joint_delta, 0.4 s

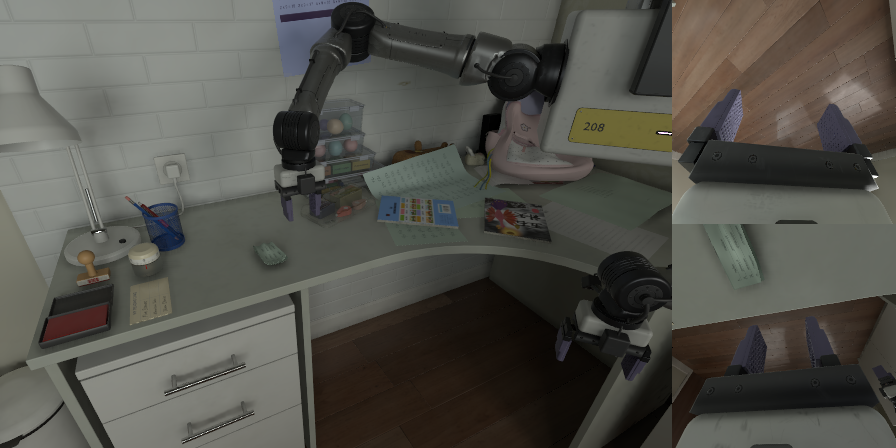R joints -4 104 -25 101 100 -59 -43, 359 -601 899, 0 1 -100, -76 65 0, 50. L joints 41 16 -76 103 44 -97 78, 379 -7 731, 0 0 -100, 0 100 0, 94. Torso joints 302. Camera 978 -250 1263, -80 -35 -49, -40 92 0

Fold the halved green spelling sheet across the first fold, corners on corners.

done
